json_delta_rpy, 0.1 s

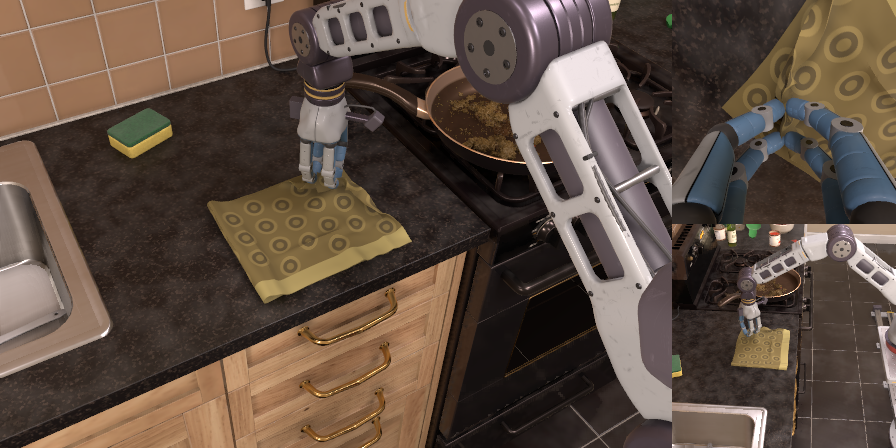R 950 42 49, 0 0 -100, -69 72 0, 0, tips 18 -6 148, 18 9 148, -18 7 148, -18 -7 147. Base. Camera 196 469 772, 62 -37 -69, -50 -87 2

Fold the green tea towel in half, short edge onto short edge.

{"arm": {"position": {"x": 1.9, "y": -3.2, "z": -0.9}, "rotation": {"roll": 0.0, "pitch": 0.0, "yaw": -3.7}}}
